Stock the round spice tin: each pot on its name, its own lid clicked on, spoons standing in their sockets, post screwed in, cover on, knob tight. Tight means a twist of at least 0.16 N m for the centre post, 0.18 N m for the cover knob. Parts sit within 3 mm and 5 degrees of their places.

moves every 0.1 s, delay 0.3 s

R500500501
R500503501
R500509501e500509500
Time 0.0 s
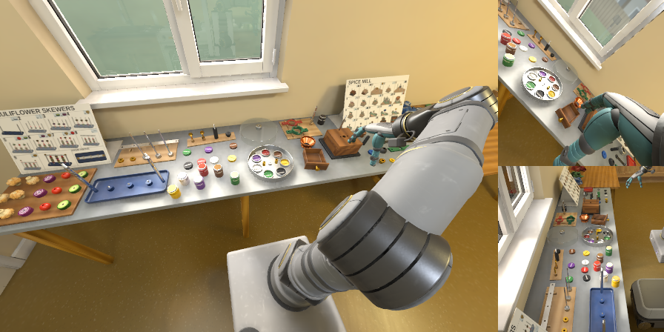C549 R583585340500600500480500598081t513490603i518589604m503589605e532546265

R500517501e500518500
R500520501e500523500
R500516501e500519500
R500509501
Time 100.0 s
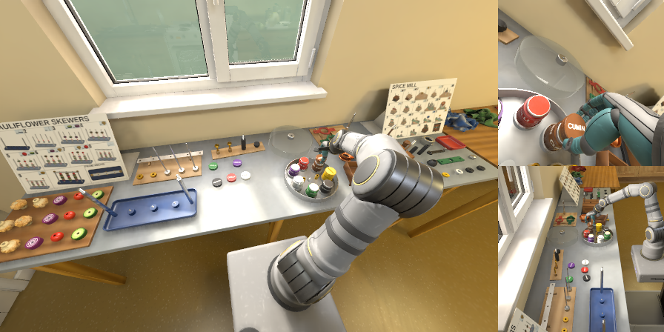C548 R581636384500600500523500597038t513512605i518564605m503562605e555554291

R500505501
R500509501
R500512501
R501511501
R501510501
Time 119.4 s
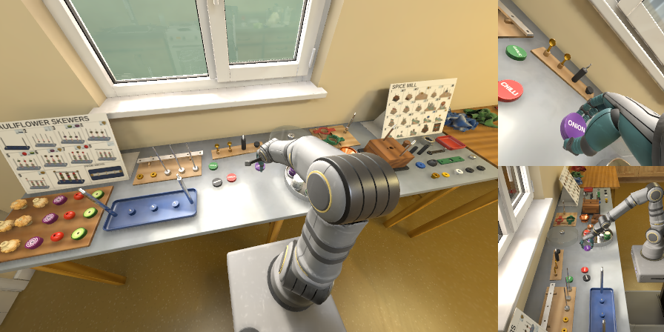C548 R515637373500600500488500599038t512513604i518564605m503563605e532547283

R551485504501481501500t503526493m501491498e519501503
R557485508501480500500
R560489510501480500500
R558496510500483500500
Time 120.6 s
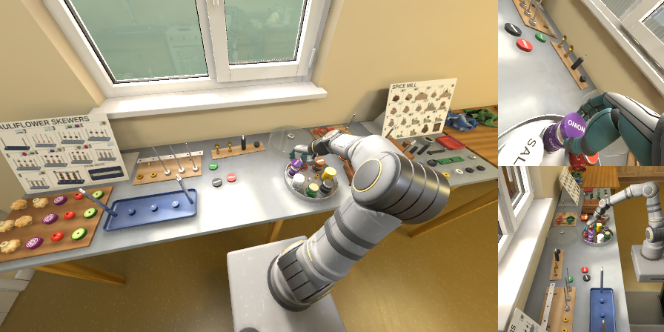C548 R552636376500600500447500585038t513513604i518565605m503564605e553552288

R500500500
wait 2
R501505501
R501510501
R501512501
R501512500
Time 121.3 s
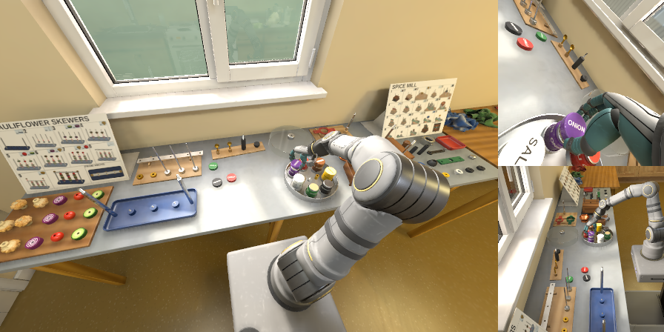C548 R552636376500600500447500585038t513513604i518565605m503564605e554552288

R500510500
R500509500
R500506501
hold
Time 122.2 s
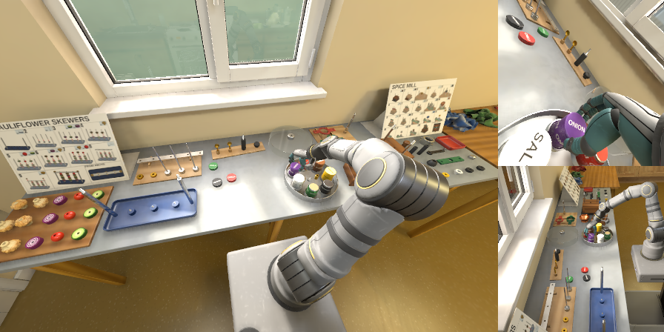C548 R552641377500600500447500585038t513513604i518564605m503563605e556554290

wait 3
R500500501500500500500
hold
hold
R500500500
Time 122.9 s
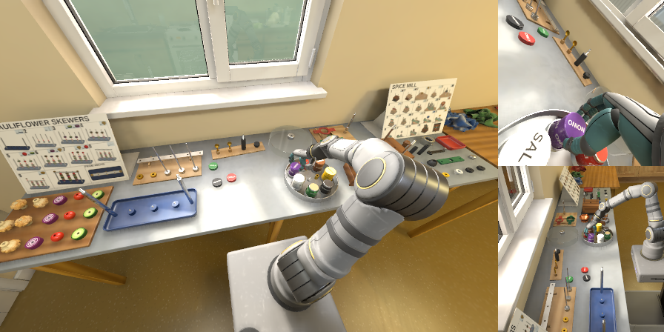C548 R552641376500600500447500585038t513513604i519564605m503563605e556554290

hold
R500501500t501513498i499491499m500496499
R500503500t499500500i500499500m500499500
R500504500500501500500t500499500i500501500m500501500
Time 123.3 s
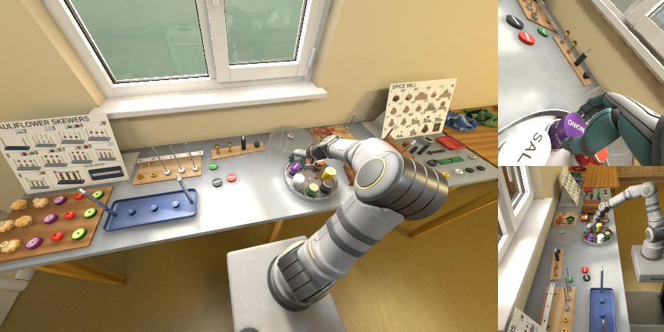C548 R552641376500600500447500585038t514513604i519564605m503563605e556554290

R500504500t500499500i500502500m500502500
Rt500499500i500502500m500502500
R500501500500501500500t500498500i500502500m500503500
R500496500t500492500i500508500m500508500
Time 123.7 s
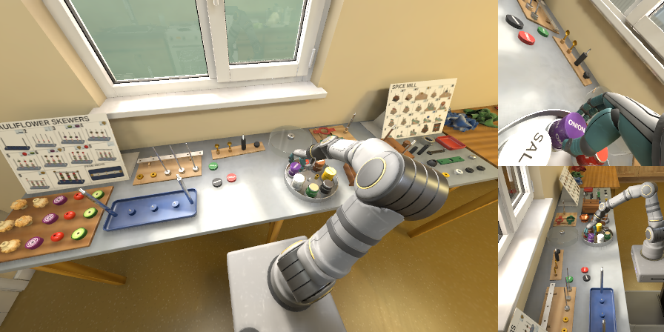C548 R552642376500600500448500585042t513511604i519566605m503565605e556554290

R500487500500500500500t500494500i500507500
R494480500500499500500i499504500
R483478500t499500500
R465481498500501500500
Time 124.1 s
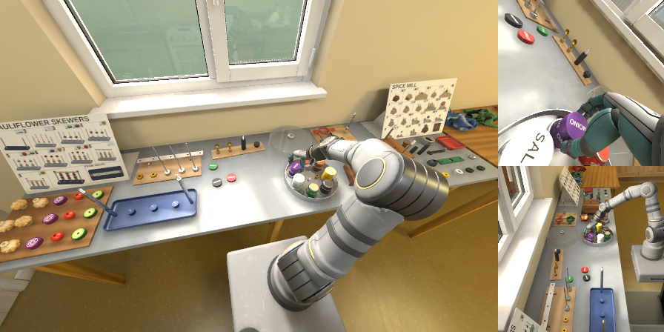C548 R552641376500600500448500586054t513505605i519573605m503571605e555553290

R445487497500504500500
R431494495500509500500
R422501494500514500500
R426504494500517500500
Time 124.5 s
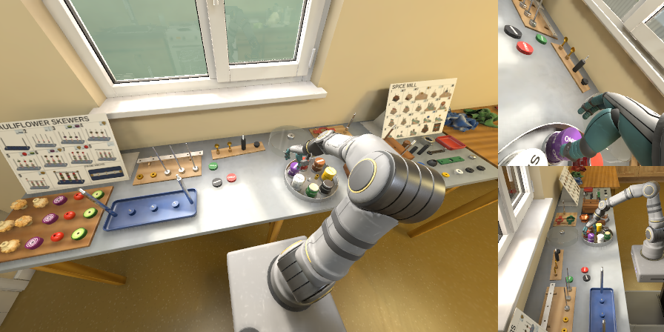C548 R542634376500600500449500586056t513505605i518573605m503573605e547550287

R437505495500518500500
R449504497500518501500
R455503498500518501500
R457504498500519501500
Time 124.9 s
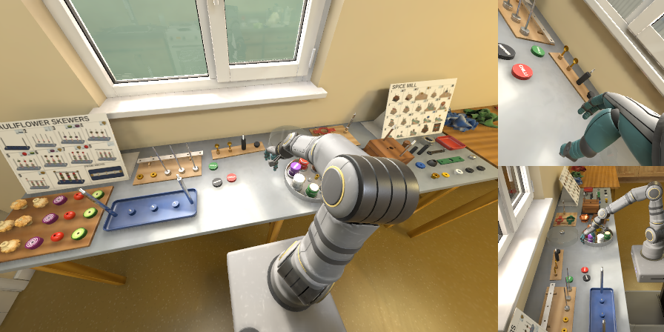C548 R518635374501600499465501594055t513505605i518573605m503573605e535547284

R458504498501520501500
R459505498501521500500e482503509
R460505499501522500500e480504512
R453509498501526500500
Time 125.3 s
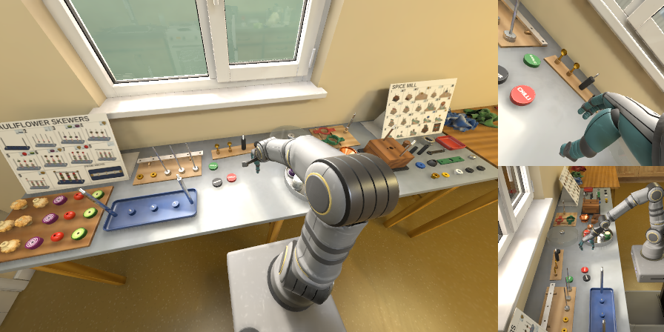C548 R503637372500600498486502599055t513505605i518573605m503573605e530547285

R447514497502529500500
R452519497502526500500
R466521498502518500500
R482518499501510500500
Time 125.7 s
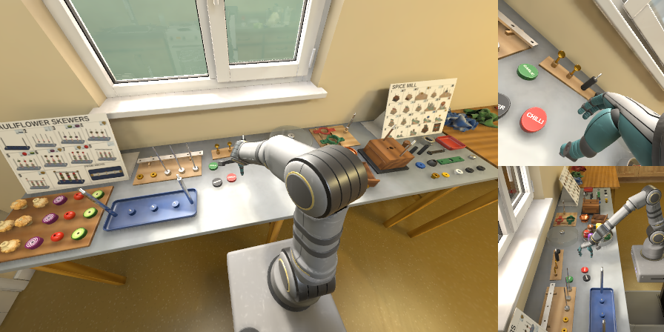C548 R487640372500600499515501599055t513505605i518573605m503573605e523549291

R493513500
R498508500
hold
R500502500
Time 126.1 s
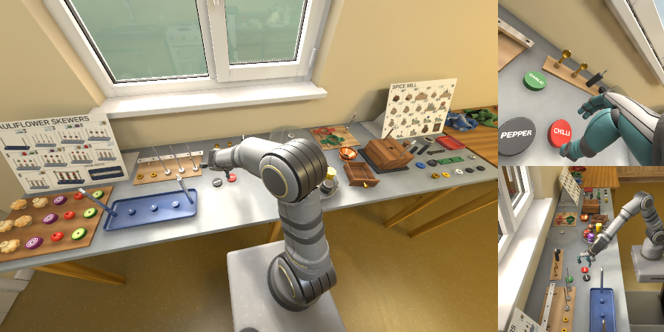C549 R478645370501600500531500595055t513505605i518573605m503573605e516553297

hold
hold
hold
R501505501
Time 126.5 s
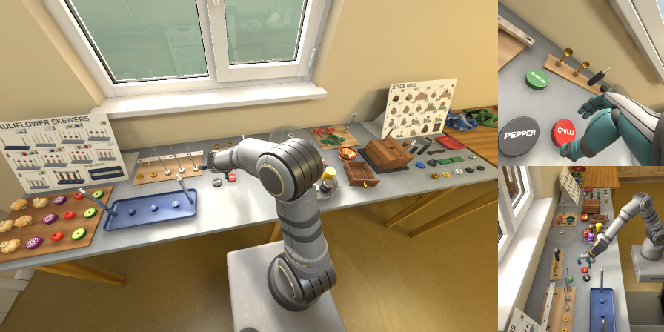C548 R478647371500600500531500595055t513505605i518573605m503573605e516554299

R502511501
R502516500
R501519500
R500516500
R500512500
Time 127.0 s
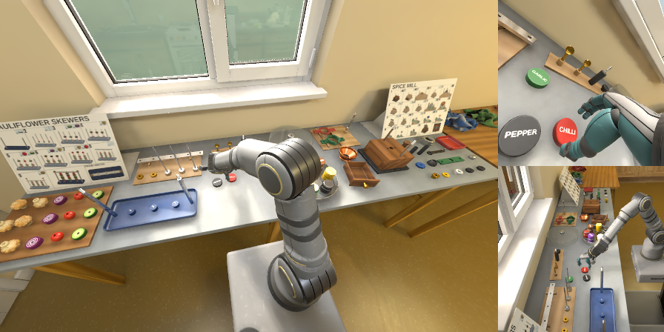C548 R479650371500600500531500595055t513505605i518573605m503573605e515555300

R501506500
R501503500
hold
hold
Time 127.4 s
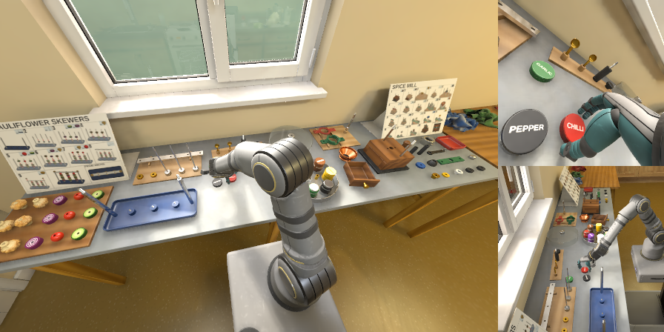C549 R478654370500600500531500595055t513505605i518573605m503573605e513556301

hold
Rt500503500i500497500m500497500
R501500501t500505500i500495500m500495500
hold
Rt500504500i500495500m500495500
Rt500504500i500495500m500495500
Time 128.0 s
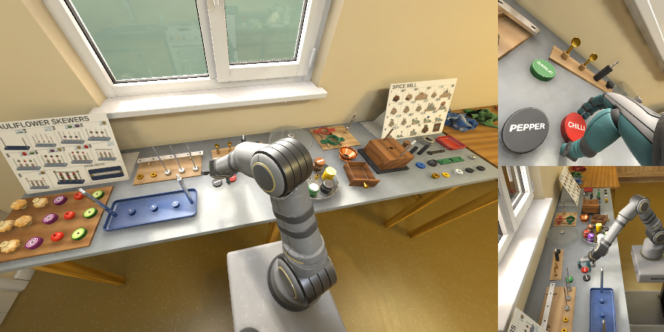C549 R478654370500600500531500595051t513507605i518571605m503571605e513556301

Rt500504500i500495500m500495500
Rt500499500i500499500m500495500
Ri500501500m500495500
Rt500504500i500497500m500499500
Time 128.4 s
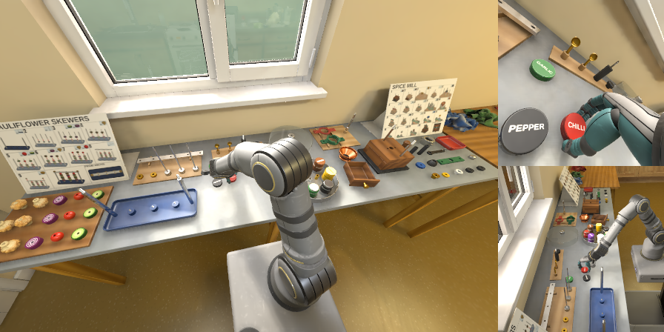C549 R478655370500600500531500595042t513511605i518566605m503565605e513556301

Rt501516498i500491499m500497499
Rt502525495i500485497m500495498
Rt502526494i500484496m500492497
Rt502526494i499482496m501490497
hold
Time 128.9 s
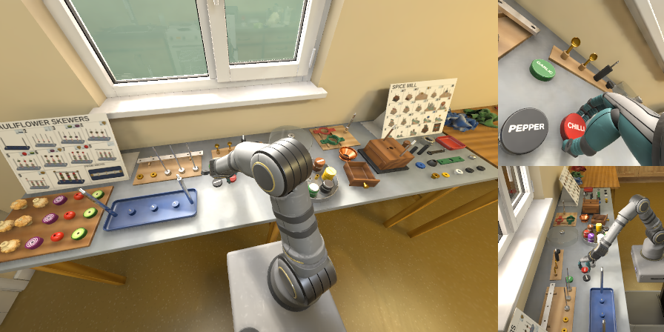C549 R478655370500600500531500595039t513512604i518565605m503564605e513556301

hold
R501491500
R505481501
R518471503500499501500
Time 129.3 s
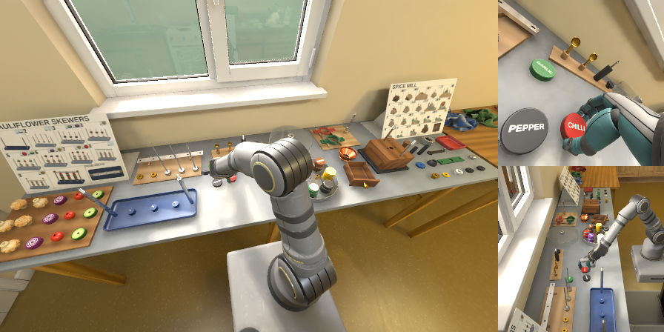C549 R478655370500600500531500595038t513512605i518564605m503563605e513556301

R533466506500498501500
R547468509500496500500
R557474511500495500500
R562480512499495500500
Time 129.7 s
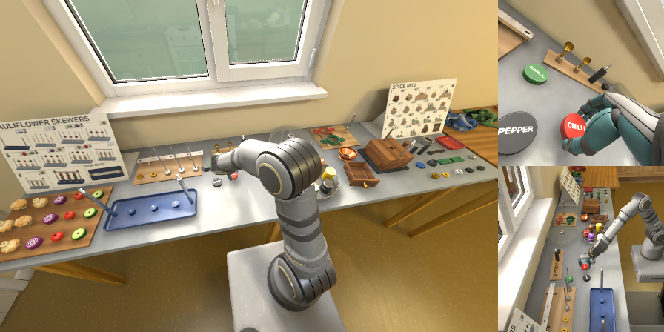C549 R483647371500600500530500595038t513512605i518564605m503563605e517552296

R565485512499495500500
R566487513500494500500
R567489513500494499500
R567490513500493499500
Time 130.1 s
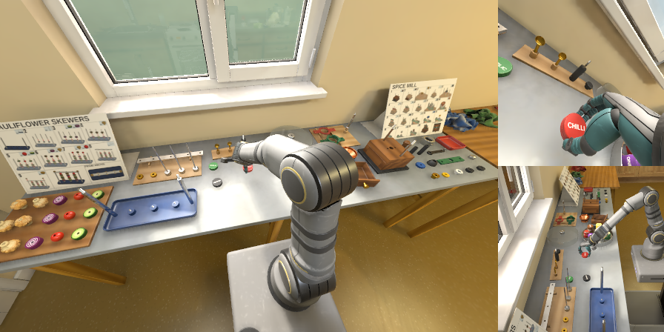C548 R503640376500600500525500597038t513512605i518564605m503563605e526549290

R567491512500493499500
R567490513500493500500
R567490513501494500500
R567491513501494500500
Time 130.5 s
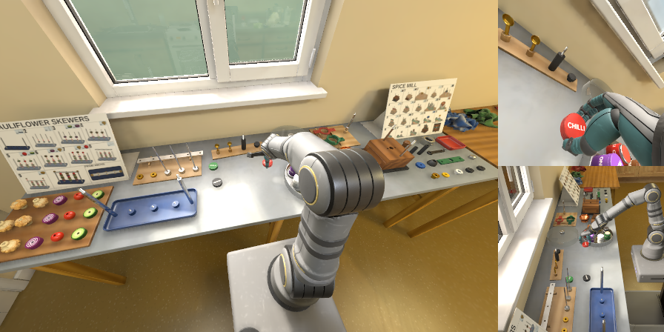C548 R526636380500600499517501599038t513512605i518564605m503563605e531548288

R566493512501494499500
R563494511500495499500
R556497510500495500500
R541502508e526508509
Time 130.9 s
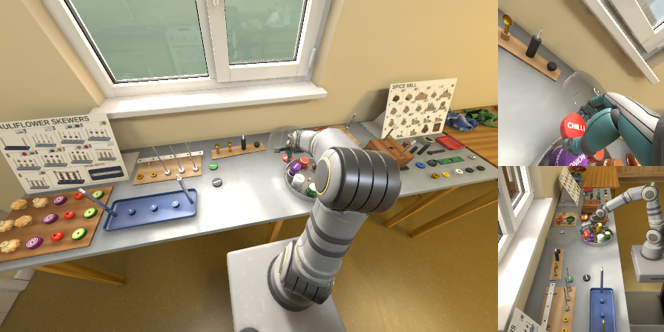C548 R548633384500600500510500599038t513512605i518564605m503563605e538549290

R525508505
R512510503
R505509501
hold
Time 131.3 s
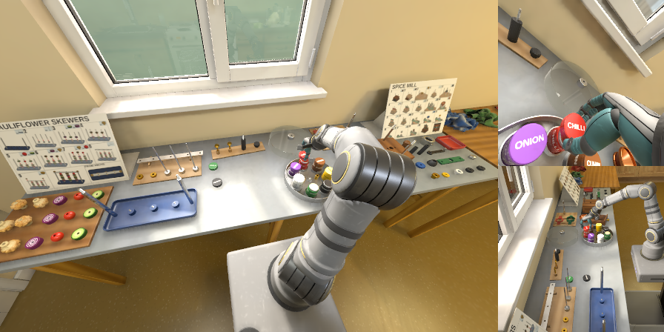C548 R564633387500600500506500600038t513512605i518564605m503563605e547551293

R500503500
hold
hold
hold
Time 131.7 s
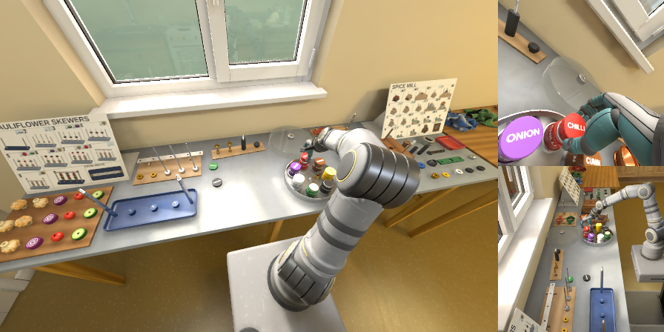C548 R565636387500600500506500600038t513512605i518564605m503563605e548552294

R500505501
R500510501
R500512501
R500511501
R500510500
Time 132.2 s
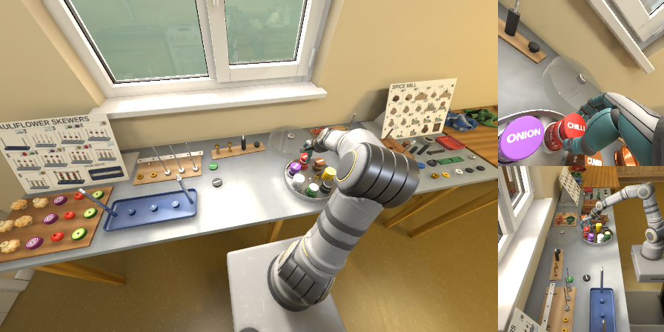C548 R565637387500600500506500600038t513512605i518564605m503563605e549553295

R500510500
hold
hold
hold
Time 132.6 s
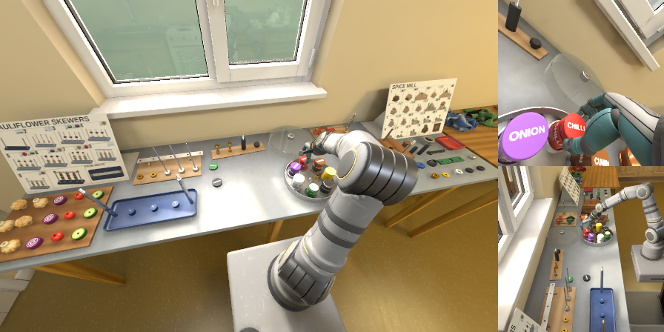C548 R565641387500600500506500600038t513512605i518564605m503563605e550554296

R500500501
hold
hold
hold
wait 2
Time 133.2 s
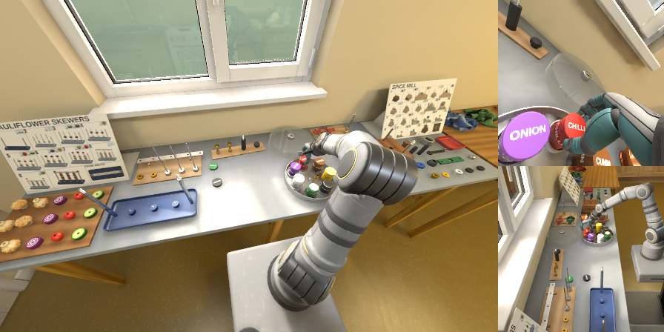C548 R565641388500600500506500600038t513512605i518564605m503563605e550554296

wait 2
Rt501525494i499484496m500492498
R500502500t500512498i500492499m500496499
R500504500t500499500i500500501m501500500
Ri500501500m500501500
Rt500499500i500502500m500502500
R500502500500501500500t500499500i500502499m500502500
R500499500t500497500i500503500m500504500
R500490500500500500500t500493500i500508500m500508500
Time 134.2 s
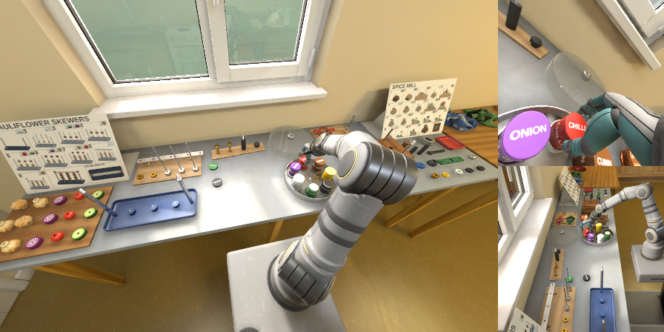C548 R565642387500600500506500600042t513510605i518565606m503564605e550554296

R497481500t500495500i500507500
R486475501t500497500
R471476501
R450484501500501500500t500501500m500501500
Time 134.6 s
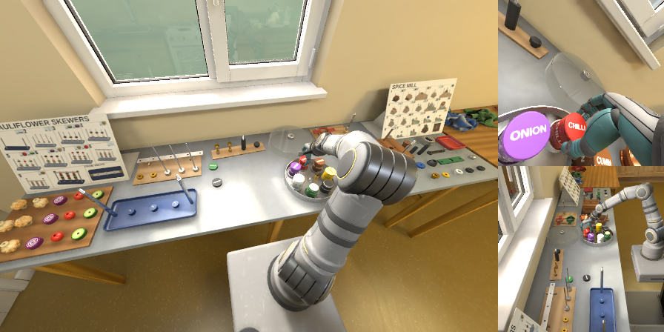C549 R564639386500600500506500600054t513505605i518572605m503571605e549553294

R432493501500502500500
R420501502500504500500
R415505502500504500500
R413507502500504500500
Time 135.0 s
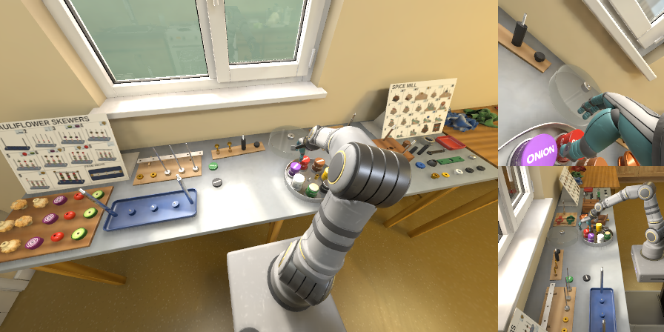C548 R547634388500600500508500600056t513505605i518574605m503573605e541550293

R412507501500504500500
R411508501500505500500
R411508501500505500500
R412508502501505501500
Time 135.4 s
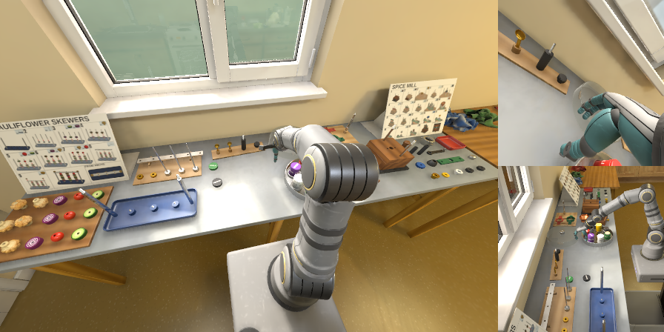C548 R522636388500600500512500599055t513505605i518574605m503573605e529550294

R412508502501505501500
R412509501501504501500e464521520
R413509501500504500500
R419510500500503500500
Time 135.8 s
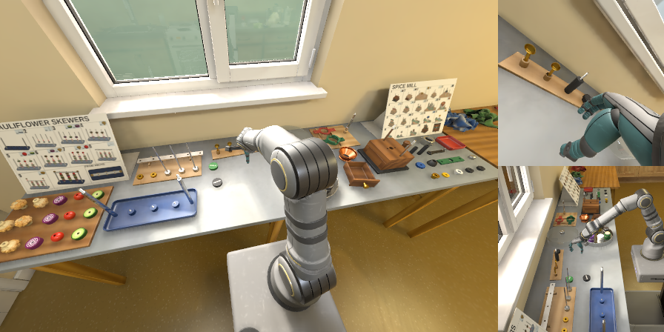C549 R487638388500600500518500598055t513505605i518574605m503573605e517553298

R428511500500503500500
R447513500
R466514500501501501500
R483512500
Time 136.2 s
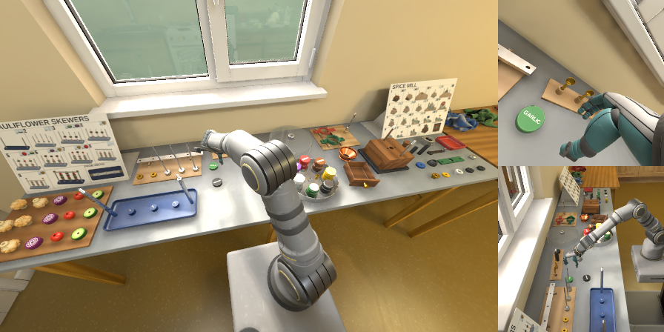C549 R463641388501600499522500598055t513505605i518574605m503573605e504562305

R494509500
R499506501
hold
R501502501
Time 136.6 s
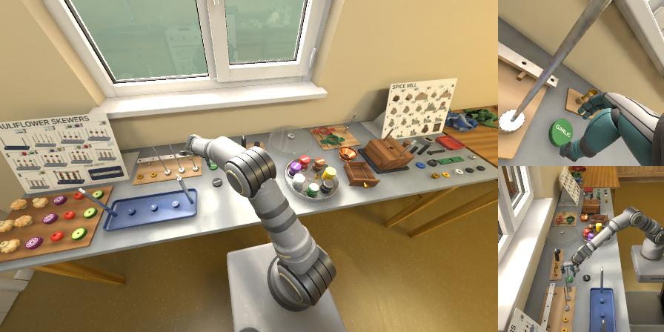C549 R454645388500600500523500597055t513505605i518574605m503573605e499568307

hold
R501500500
hold
hold
